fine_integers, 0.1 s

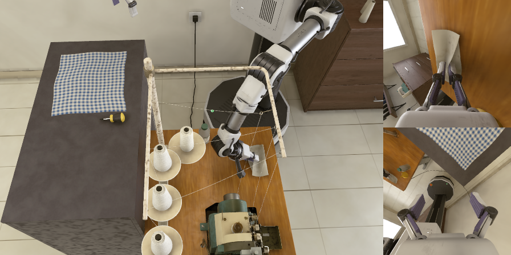R 584 -276 469, 0 9 -100, -5 -99 -9, 96. L 521 340 24, -53 42 -73, 48 -56 -67, 7. Camera 1110 535 1196, -38 -36 -85, -68 73 0
58437,-27649,46855,-30526,732,66,9600,52093,34013,2351,-22804,-9068,4827,687

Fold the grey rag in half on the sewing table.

58409,-27654,46870,-30538,735,68,9600,52096,34004,2577,-22790,-9067,4824,1273
